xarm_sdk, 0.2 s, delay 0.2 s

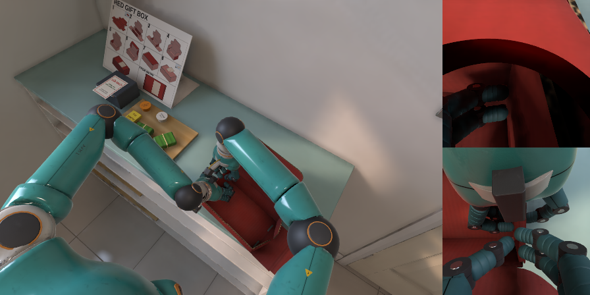R 515 81 908, 3 1 -100, 10 100 1, 2, tips 0 -11 145, 12 6 145, -12 9 146. L 513 86 838, 67 -1 -74, 4 100 2, 15, tips 0 17 129, 12 -15 131, -12 -16 130. Base. Camera 158 -110 1645, 49 29 -82, 59 -80 7
right.set_servo_cartesian([515.4, 80.9, 908.4, 179.3, 1.9, 174.4])
right.set_gripper_position(10)
right.move_thumb(0.0, -10.9, 145.5)
right.move_index(11.5, 6.2, 144.6)
right.move_middle(-11.5, 9.4, 145.6)
left.set_servo_cartesian([513.4, 86.2, 837.7, 178.6, 42.4, 177.0])
left.set_gripper_position(100)
left.move_thumb(0.0, 16.6, 129.4)
left.move_index(11.5, -15.2, 130.5)
left.move_middle(-11.5, -15.5, 130.4)
base.move(0.0, 0.0, 0.0)

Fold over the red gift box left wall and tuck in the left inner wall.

right.set_servo_cartesian([515.7, 80.4, 924.1, 180.1, 1.8, 174.4])
right.set_gripper_position(72)
right.move_thumb(0.0, -11.1, 146.2)
right.move_index(11.5, 20.5, 151.2)
right.move_middle(-11.5, 12.5, 149.0)
left.set_servo_cartesian([514.4, 86.2, 838.2, 178.6, 42.4, 177.0])
left.set_gripper_position(93)
left.move_thumb(0.0, 16.0, 128.8)
left.move_middle(-11.5, -15.2, 130.2)
base.move(0.2, -0.1, 0.0)
